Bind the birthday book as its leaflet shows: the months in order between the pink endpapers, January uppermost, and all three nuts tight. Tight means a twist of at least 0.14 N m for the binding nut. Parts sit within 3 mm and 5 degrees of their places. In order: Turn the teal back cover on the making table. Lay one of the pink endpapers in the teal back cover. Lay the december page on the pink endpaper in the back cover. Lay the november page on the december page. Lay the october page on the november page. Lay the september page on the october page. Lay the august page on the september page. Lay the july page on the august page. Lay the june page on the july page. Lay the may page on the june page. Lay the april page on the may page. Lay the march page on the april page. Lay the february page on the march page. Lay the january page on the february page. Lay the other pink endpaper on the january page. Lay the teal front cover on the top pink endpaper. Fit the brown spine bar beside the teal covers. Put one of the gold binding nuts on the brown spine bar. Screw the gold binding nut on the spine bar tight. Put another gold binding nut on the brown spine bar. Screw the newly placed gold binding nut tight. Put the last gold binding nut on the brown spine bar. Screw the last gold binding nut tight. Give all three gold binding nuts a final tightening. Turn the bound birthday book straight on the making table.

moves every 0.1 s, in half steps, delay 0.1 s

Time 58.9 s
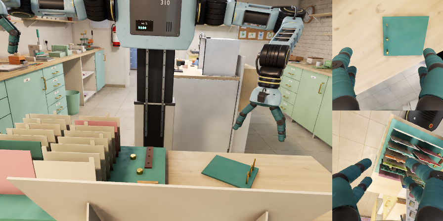C520 R385519410505600499592496539051t519468631i519535631m481535631r481465631e363483481 L575570410495599491416500554112t518566631i519434631m481434631r481566631e613488478

R526552450494454495500t500512500i500487500m500487500r500513500 L503494503490500507500
R529552451494454495500t500506500i500487500m500487500r500513500 L503494503490500507500
R529552451494454495500t500505500i500494500m500494500r500506500 L504496505490500507500
R528554449494456495500t500503500i500494500m500494500r500506500e521522452 L503496503488500508500
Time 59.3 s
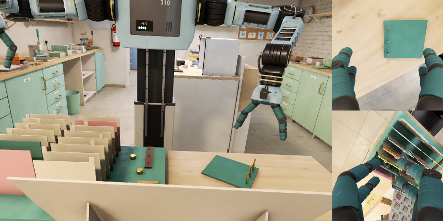C520 R388526402508600499581494559025t519481631i519523632m481523632r481477632e365487474 L575569410491599486416500554112t518566631i519434631m481434631r481566631e614487482

R526552450494456495500t500505499i500494498m500494498r500506498 L505494503488500508500
R524552451494456495500t500501500i500498500m500498500r500502500 L505494503490498507500
R524550451496454495500i500499500m500499500r500501500 L505492503490498507500
R526550448496454495500 L503494503489498505500
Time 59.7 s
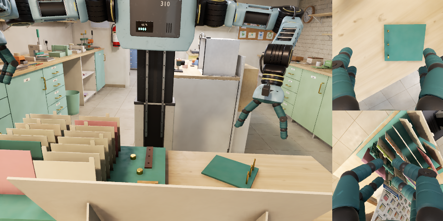C520 R393535393511599500563493578013t519486631i519515631m481515631r481485631e369491466 L576568410487597480416500554112t518566631i519434631m481434631r481566631e615487486

R528550447494454495500 L503494503489500505500
R530552447494454495500 L503494503490500507500
R528552449494456495500 L503494503490500507500
R526550450495456497500 L503494503490500507500
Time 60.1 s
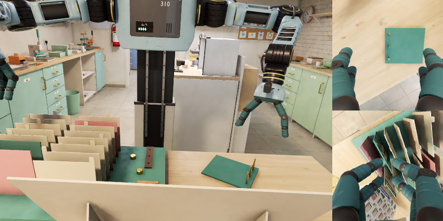C520 R398545383515599502537493593014t519485631i519515631m481515631r481485631e375495457 L576567410484595473415500553112t518566631i519434631m481434631r481566631e616486490

R525548452495460497500 L503494503489500505500
R522544457495464497500 L503494503491500505500
R520538462495468497500 L501496504491500505500
R516530470497472497500 L501496504493500504500
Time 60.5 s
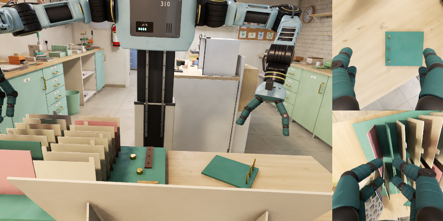C520 R403553375516599504514494599014t519485631i519515631m481515631r481485631e383498449 L577566410480593468415500553112t518566631i519434631m481434631r481566631e616485493

R513524475497478497500 L501498504495500504500
R508516485497486499500 L501498502497500503500
R504508492
hold
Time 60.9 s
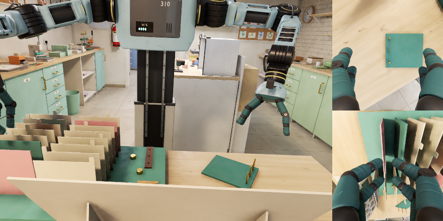C520 R405558370518598505500495600014t519485631i519515631m481515631r481485631e390499443 L577566410479591465415500553112t518566631i519434631m481434631r481566631e616485495

hold
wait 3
L499500503
L497500503
hold
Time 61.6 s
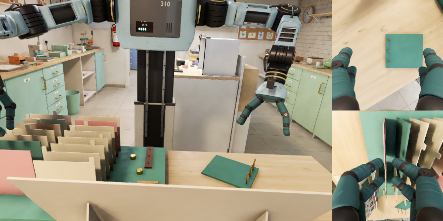C520 R405558369517598505499495600014t519485631i519515631m481515631r481485631e390499443 L577566410478591464415500553112t518566631i519434631m481434631r481566631e616485495

hold
hold
R499506503
R499514503
R499526503
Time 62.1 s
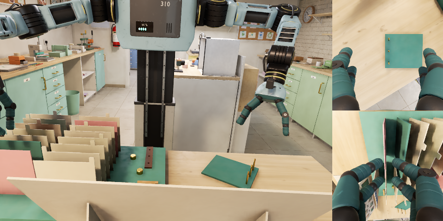C520 R405559369517598505499496600014t519485631i519515631m481515631r481485631e390499443 L577566410478591464415500553112t518566631i519434631m481434631r481566631e616485495

R500536500
R500542500
R497546499
R498544501
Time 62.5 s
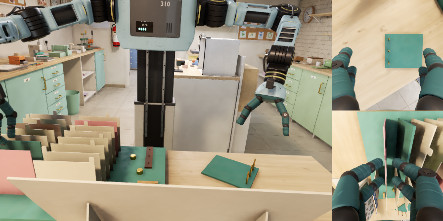C520 R405565369517598505499495600014t519485631i519515631m481515631r481485631e392501442 L577566410478591464415500553112t518566631i519434631m481434631r481566631e616485495

R499540503498500501500
R499532503
R499524504
hold
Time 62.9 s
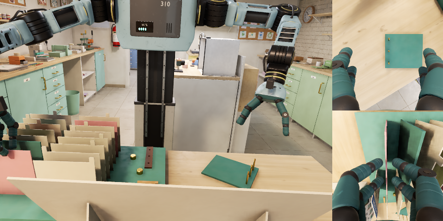C520 R405571369517598505499496600014t519485631i519515631m481515631r481485631e394503442 L577566410478591464415500553112t518566631i519434631m481434631r481566631e616485495

hold
hold
R499500503
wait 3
Rt500505500i500495500m500495500r500505500
